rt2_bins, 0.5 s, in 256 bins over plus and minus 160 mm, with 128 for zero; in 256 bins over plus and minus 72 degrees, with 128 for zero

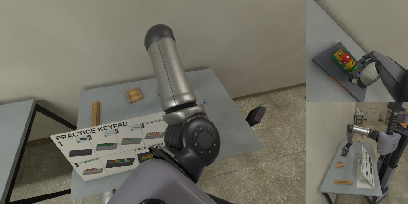R 315 -509 28, 0 -1 -100, 66 -75 1, 7, tips 14 25 90, 15 51 92, 5 38 52, -9 36 47. Base. Head -50 60. Camera 94 -54 676, 33 -38 -86, -76 -65 0

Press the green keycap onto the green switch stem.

0 112 124 153 128 128 107 205 128 124 129 127 134 128 128 127 131 128 127 132 128 128 128 128 128
